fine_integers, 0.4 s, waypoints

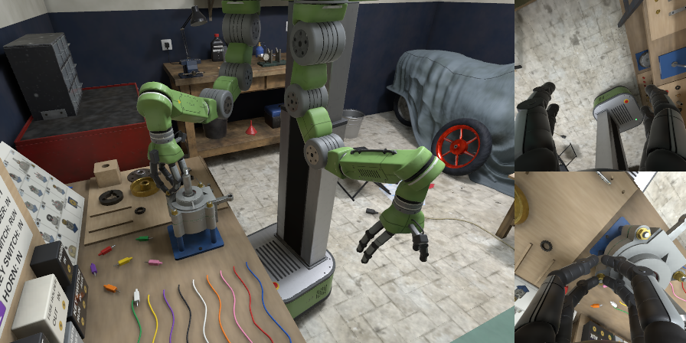R 511 100 162, 0 0 -100, -56 83 0, 2, tips 19 -9 147, 18 9 146, -18 11 147, -18 -10 147. L 114 573 70, 0 0 -100, 85 -53 0, 126, tips 18 74 147, 18 -74 147, -18 -74 147, -18 74 147. Base. Camera 693 832 645, -47 -71 -52, -83 55 -1
51108,9952,16225,9191,-30015,-45,215,1856,-914,14659,1842,901,14625,-1842,1059,14687,-1842,-963,14668,11411,57270,6994,-27424,-15300,-51,12610,1842,7399,14658,1842,-7407,14654,-1842,-7407,14654,-1842,7407,14654,0,0,0

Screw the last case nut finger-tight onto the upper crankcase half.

50973,10258,16246,6672,-30664,-37,245,1860,-930,14666,1842,930,14637,-1842,138,14353,-1842,-140,14266,11441,57305,6980,-27431,-15304,-45,12610,1842,7402,14657,1842,-7410,14652,-1842,-7410,14652,-1842,7410,14652,-3,-10,0
